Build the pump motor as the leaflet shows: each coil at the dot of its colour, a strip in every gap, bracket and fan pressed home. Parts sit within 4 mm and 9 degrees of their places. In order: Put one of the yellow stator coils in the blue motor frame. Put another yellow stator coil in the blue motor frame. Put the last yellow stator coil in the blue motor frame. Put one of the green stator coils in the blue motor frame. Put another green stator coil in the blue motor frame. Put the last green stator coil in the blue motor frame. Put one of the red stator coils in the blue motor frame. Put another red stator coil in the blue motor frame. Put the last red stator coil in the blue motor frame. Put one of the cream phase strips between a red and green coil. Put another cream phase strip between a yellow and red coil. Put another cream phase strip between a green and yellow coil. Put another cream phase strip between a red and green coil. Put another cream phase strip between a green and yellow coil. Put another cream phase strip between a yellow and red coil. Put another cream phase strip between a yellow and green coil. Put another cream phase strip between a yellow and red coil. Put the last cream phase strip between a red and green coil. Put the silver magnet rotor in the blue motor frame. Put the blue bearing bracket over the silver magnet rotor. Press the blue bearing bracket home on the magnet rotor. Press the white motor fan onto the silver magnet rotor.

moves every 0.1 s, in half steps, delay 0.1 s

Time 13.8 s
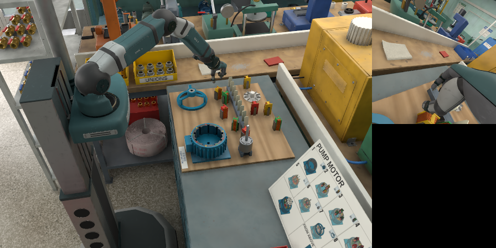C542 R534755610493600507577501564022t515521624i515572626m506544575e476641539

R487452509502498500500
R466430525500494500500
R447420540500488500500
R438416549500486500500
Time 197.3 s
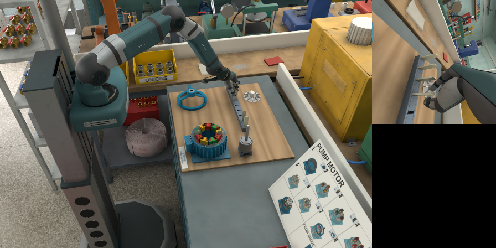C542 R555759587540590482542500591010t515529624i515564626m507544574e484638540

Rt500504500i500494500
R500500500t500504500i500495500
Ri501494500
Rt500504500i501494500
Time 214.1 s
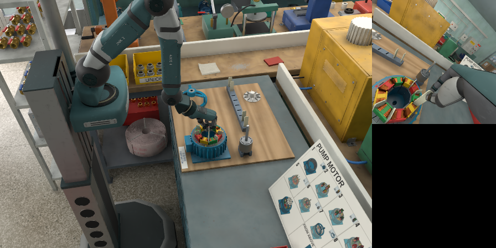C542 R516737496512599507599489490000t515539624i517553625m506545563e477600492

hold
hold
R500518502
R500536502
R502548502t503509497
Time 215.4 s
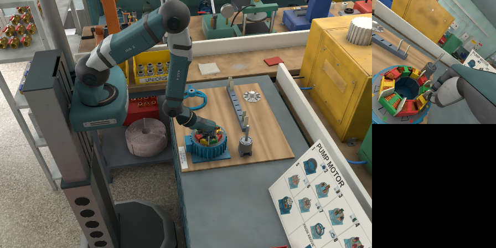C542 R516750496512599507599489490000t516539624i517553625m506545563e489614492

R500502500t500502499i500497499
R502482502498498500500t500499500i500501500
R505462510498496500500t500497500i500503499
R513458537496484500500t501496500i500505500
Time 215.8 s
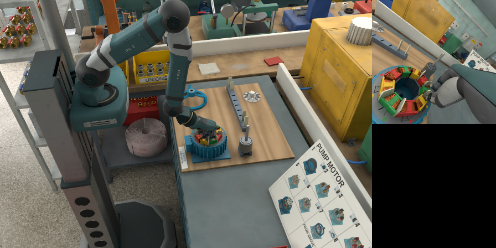C542 R516749497511599507599489491000t516538624i517554626m506545563e488613492

R524468570492472501500t500499500i499503500m500500502
R536486601490462501500t500493500i499508500m500501503
R542502619488456501500t499493500i499508500m500498507
R542510627488454499500t499494500m500499504
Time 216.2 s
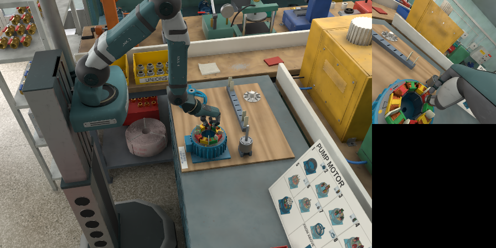C542 R520743507511599504599489506002t516534624i516558625m506545564e482606501

R540512631488456499500m500500503
R540512631488458497500m500499504
R540512631488460497500
R538514631488462497500m500499504
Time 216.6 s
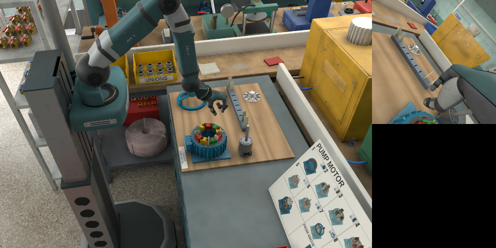C542 R531745536511599497590491542012t515528624i516565625m506544570e482609515

R538514631488464495500
R538514629490466495500
R538514629490466495500m500501501
R538514627490468495500
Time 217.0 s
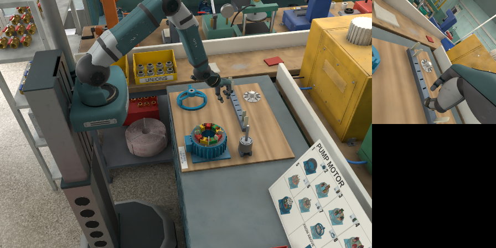C542 R540748563515598491575494566011t515528624i516566625m506543574e481617528

R536514628489468493500
R536512622489470493500
R533512612492474495500
R525510586494482494500
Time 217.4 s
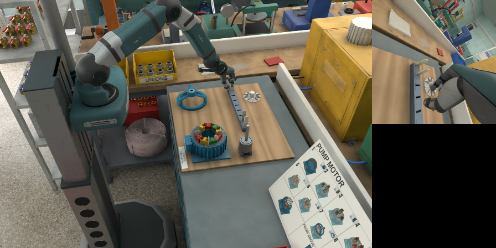C542 R548751589522597486558499582012t515528624i516565625m506544574e481629539

R517506559498488496500
R509502531500494496500
hold
R498502502500500500500
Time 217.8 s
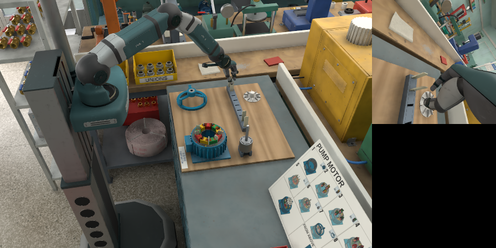C542 R553752602525596485549500587012t515528624i516565625m506544574e480638544

hold
R500500500500500500500
R498500502
R497506514500498500500
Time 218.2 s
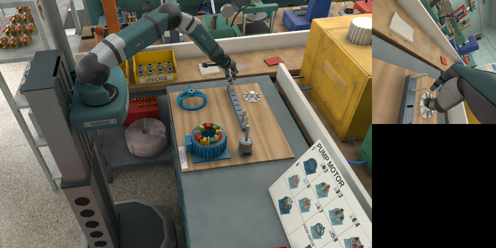C542 R553752602526596485549500587012t515528624i516565625m506544574e480638544

R498516526500496500500
R500528522
R499536512
R498526504
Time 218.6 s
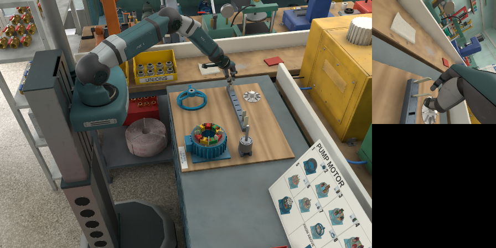C542 R552757607526596486547500588012t515528624i516565625m506544574e480643546

hold
hold
Rt500505500i500495500
hold
Rt500505500i500495500
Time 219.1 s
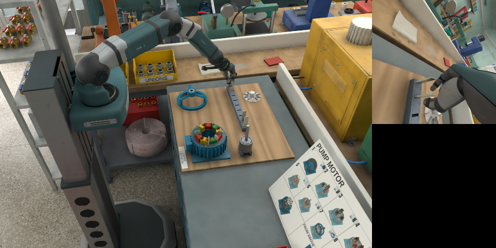C542 R552759607526596486547500588011t515529624i516565626m506544574e480646546

Rt500504500i500494500
Rt500504500i501495500
Rt500504500i501494500
Rt500504500i501494500
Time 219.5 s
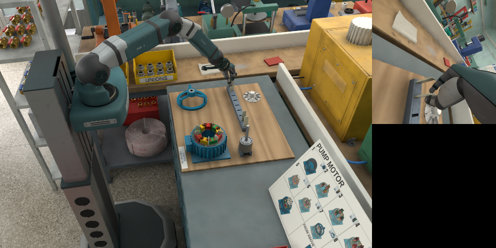C542 R552759607526596486547500588001t515535624i516558626m506544574e480646546

Rt499500500
Rt500504499i500496498m500500499
Rt501508497i501493496m500500497
Rt502512496i501492496
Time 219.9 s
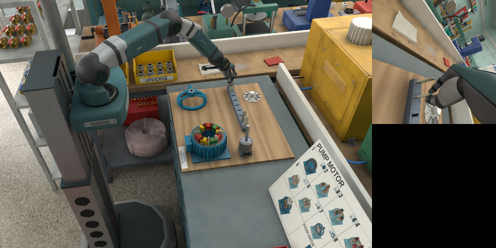C542 R552759607526596486547500588000t515535625i516554626m506544574e480646546

Rm500500497
Ri501491497m500500497
Rm500500497
Rt503510497m500500497
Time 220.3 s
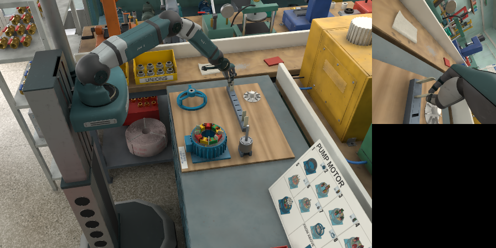C542 R552759607526596486547500588000t514537624i516553625m506544570e480646547

R500494500m500500497
R502474500
R500450498m500500497
R495436484502502500500
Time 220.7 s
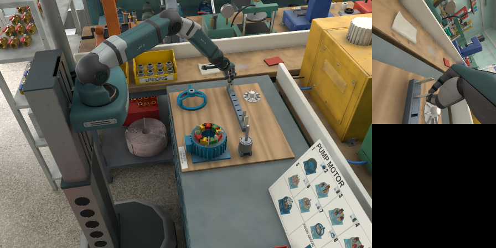C542 R552757607526596486547500588000t514537624i516553625m506544567e480644546

R487434465502506502500m500500497
R477444436504514506500
R469456410507520508500
R461466389509526507500t500509497m500501499
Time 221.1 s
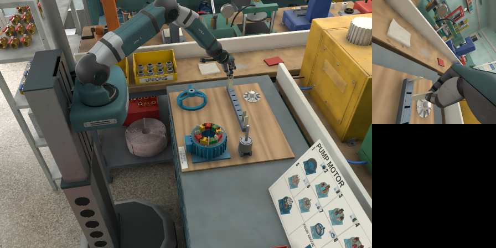C542 R549744600524596487552498586000t517539624i516553625m506544564e478629542

R456472377509528509500
R454474373509530509500
R456476373509532509500
R456476371511534509500
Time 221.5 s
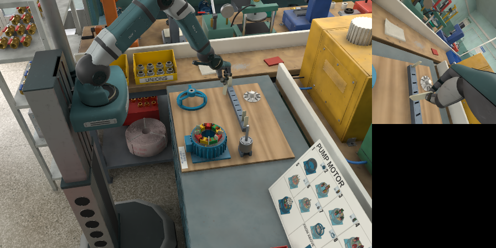C542 R540737576517598490568496573000t516539624i516553625m506545563e475612531

R454476369511536509500
R453476367511536509500
R456476369511538507500
R456478369511540507500
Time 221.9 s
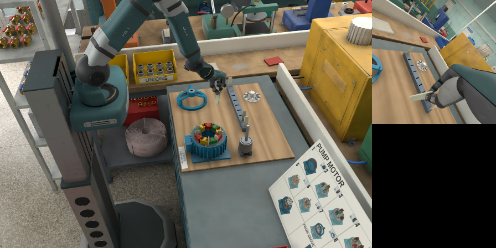C542 R529732549509599496585495553000t516539624i516553625m506545563e471600518

R456480369511542507500
R458490377510542505500
R461502391508538503500
R474520422504526504500
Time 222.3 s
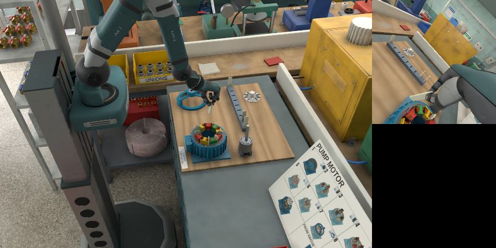C542 R520728527505600502596495529000t516539624i516553625m506545563e467592506

R488532455502516502500
R496524478
R499508490
hold
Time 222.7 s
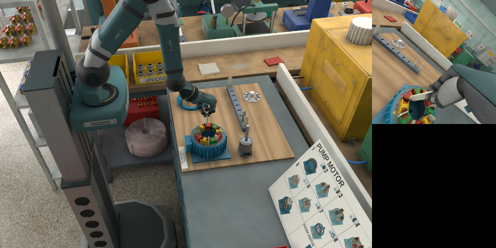C542 R515732513504600505599495512000t516539624i516553625m506545563e471594501

Rt499508497
R502502500
R500504504496496500500
R499504508496492500500
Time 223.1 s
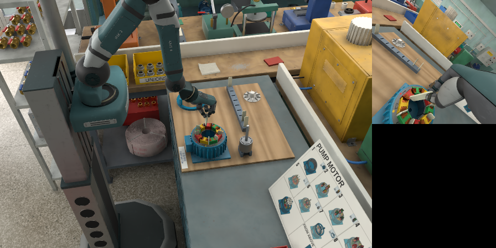C542 R515732513504600505599495512000t516539624i516553625m506545563e471595501

R498504506496494498500
R498506504
R498508502
R498512504500500500500
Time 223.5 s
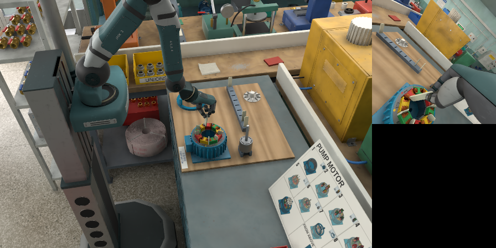C542 R515733514505600503599495516000t516539624i516553625m506545563e472595502

R498516506500498500500
R498518506
hold
hold
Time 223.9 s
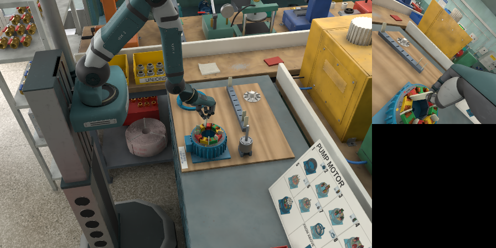C542 R514737515505600503598495517000t516539624i516553625m506545563e475598503

R500500500
hold
hold
hold
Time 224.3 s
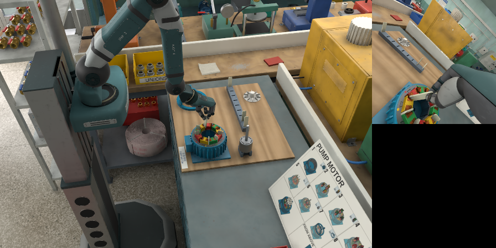C542 R514737515505600503598495517000t516539624i516553625m506545563e475599503

R498518506500498500500
R497534512500496500500
R496536520500494500500
R492528527500492500500
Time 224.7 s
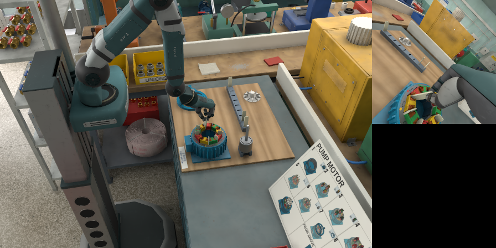C542 R514741516505600503598495518000t516539624i516553625m506545563e478602505

R490524527500492500500
R492526523500494500500t499508497i502490496
R497532514
R498534504
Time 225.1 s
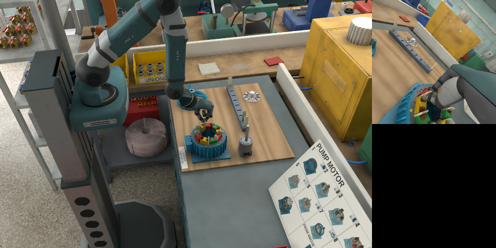C542 R513747521504600503597495524000t516539624i516553625m506545563e482608509

R498522500
hold
Rt501508498
hold
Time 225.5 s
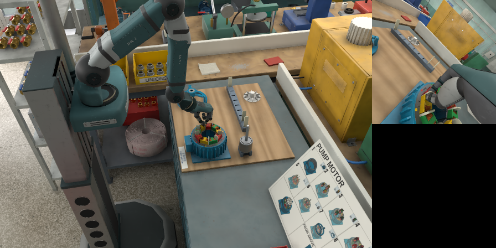C542 R513751522505600503597495524000t515539623i517553625m506545563e485612510

R500506500t501506498i501493497
Rt500502499i500497499
Rt500499500i500501500
Rt500496500i500503500
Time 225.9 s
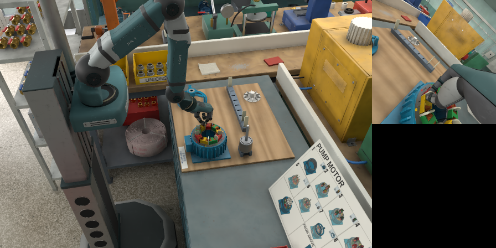C542 R513751522504600503597495524000t515539623i517554625m506545563e485612510

Rt500496500i500504500
Ri500503500
Rt500496501
Rt500496501
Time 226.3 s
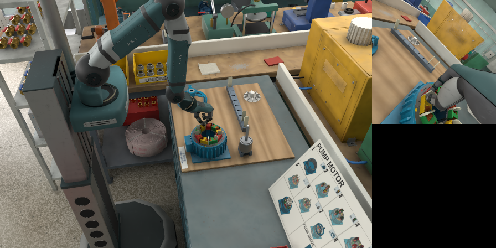C542 R513751522505600503597495524000t515538622i517556625m506545563e485612510

R500500500t500495502i499503501
R500482498500502502500
R501460488502506500500t500495501
R509446459508522497500t501500500i499502500m500500502
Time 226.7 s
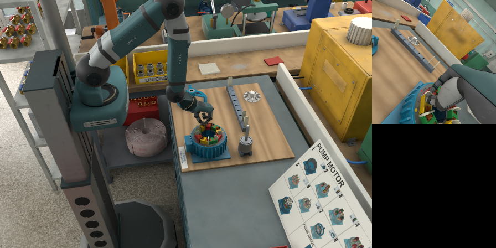C542 R513750522504600503597495523002t515534624i516558625m506545563e484610510

R518448428516540497500t500501500i500502500m500500504
R526458400524554496500t500501500i500502500m500499505
R529470383526564494500t500499500m500499507
R530478375527566492500m500499506
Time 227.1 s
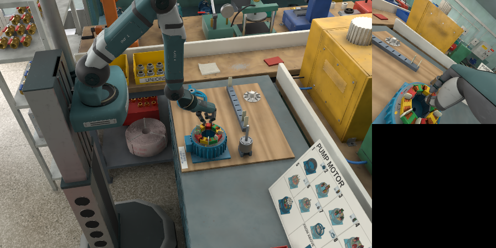C542 R516739509508599513600492496003t515534624i516560625m507545566e479602499

R528480371527566490500m500501503
R528480371527564488500m500500502
R528482371527562486500m500500502
R528482371527558482500
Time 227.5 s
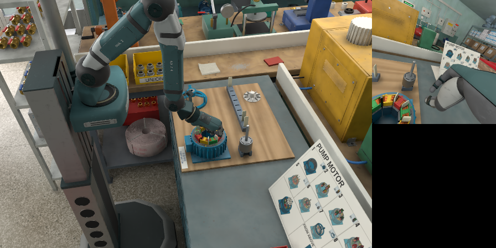C542 R523734484524593526586492449005t515533624i516561625m507544572e478601483

R526482374525556482500t500500501
R523484380523552482500
R519486390521546482500
R515488415517534485500
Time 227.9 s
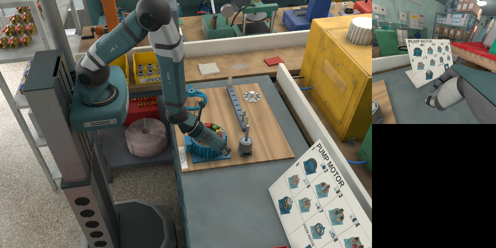C542 R529730462544585529561495421005t515533624i516561625m507544574e476602470

R511492441511522489500
R505496467506512494500
hold
R498500494
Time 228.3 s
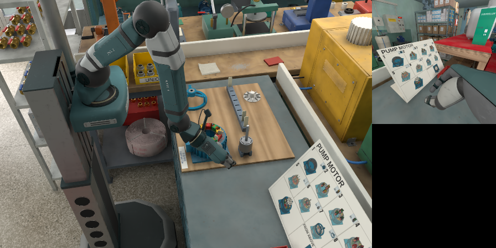C542 R533728446559576527541500409004t515533625i516561625m507544574e474603464

hold
hold
hold
B498500502
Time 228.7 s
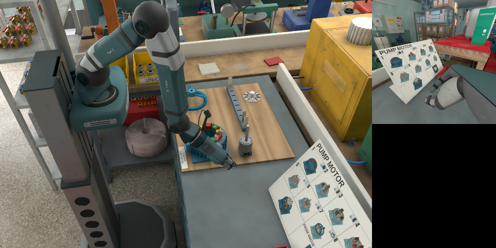C542 R533728446559576526540500408004t515533625i516561625m507544574e474603464

B490500507
B479500514
B467500520
R494496500 B458499526
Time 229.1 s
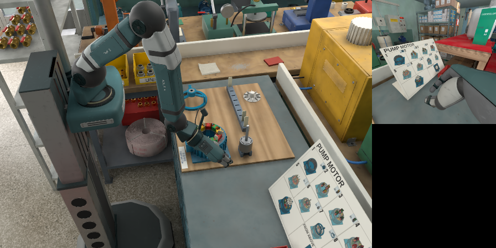C542 R531728449558577528543500410004t515533625i516561625m507544574e471603465

B449499533
B443498537
R498500500 B438498541
B434498544
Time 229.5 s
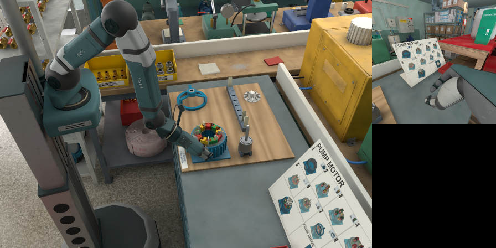C542 R510728458555576534553500415004t515533625i516561625m507544574e452603468

B432498545
B434497546
B437497545
B441498540
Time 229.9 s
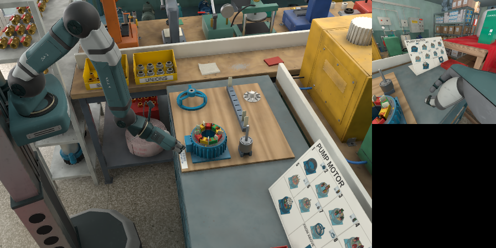C542 R485728467550576541564500423004t515533625i516561625m507544574e427603469

B447498535
B456499531
B466499523
B476499516
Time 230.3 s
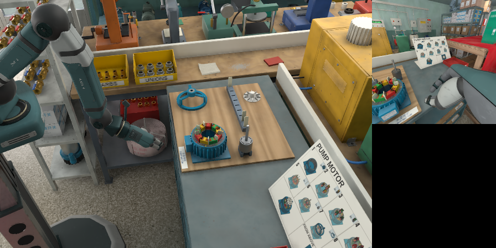C542 R465727471545576546571500430004t515533625i516561625m507544574e407603467

R504502500 B487500509
B499500506
B512500516
B526501532
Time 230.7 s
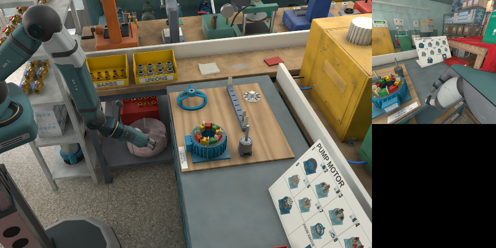C542 R462728472544576547573500432004t515533625i516561625m507544574e401603466

R502502506 B539502548
B549503559
B557503567
R502500502 B561504571
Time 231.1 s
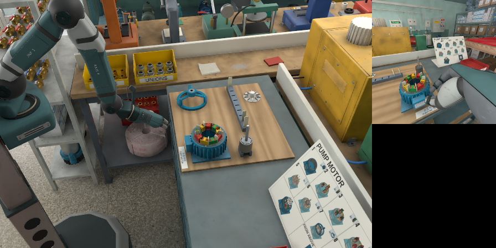C542 R473728503537576553582500443004t515533625i516561625m507544574e412603484

B563504574
B562504572
B558504565
B550503557
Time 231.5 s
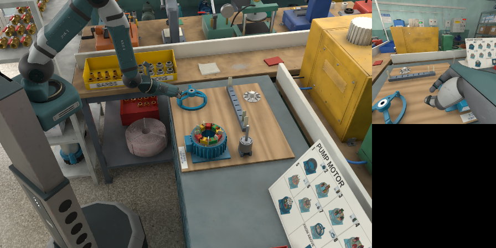C542 R482728550525576560592500462004t515533625i516561625m507544574e426603518

B540502545
R498498496 B528502531
B515501516
R500498494500500500500 B509501502
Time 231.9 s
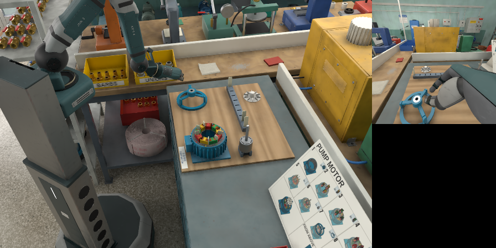C542 R483728578517577562596500474004t515533625i516561625m507544574e431603542

B514501494
B528500490
R503504508 B542500486
B553500483
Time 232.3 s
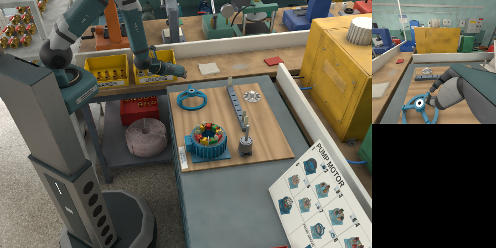C542 R488727582518576562596500472004t515533625i516561625m507544574e435603548

B558500481
B560499480
B558499481
B551500484
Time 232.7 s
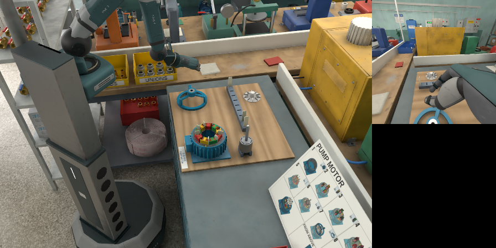C542 R505728597521577561594500467004t515533625i516561625m507544574e450603565

B541500488
B528500490
B513500494
hold
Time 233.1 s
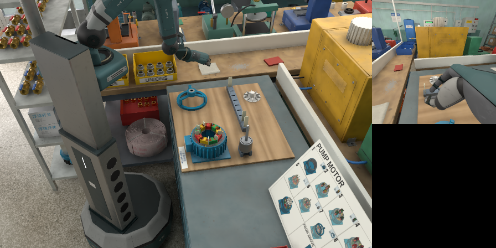C542 R517728607523577560593500464004t515533625i516561625m507544574e462603577

hold
hold
hold
hold
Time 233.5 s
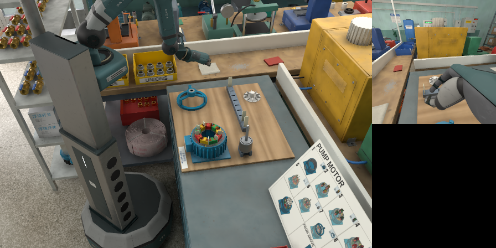C542 R517728606523577560593500464004t515533625i516561625m507544574e462603578

hold
hold
hold
hold
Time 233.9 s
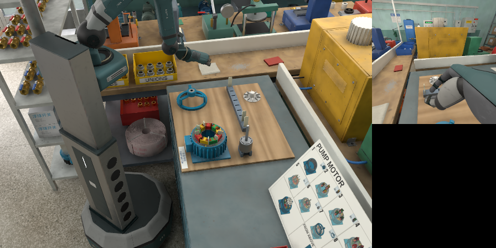C542 R516728606523577560593500464004t515533625i516561625m507544574e462603578

R514508479500506500500t500497500i499503500
R528518454500512500500t500495500i499505500
R544528428500518500500
R557534409500522500500
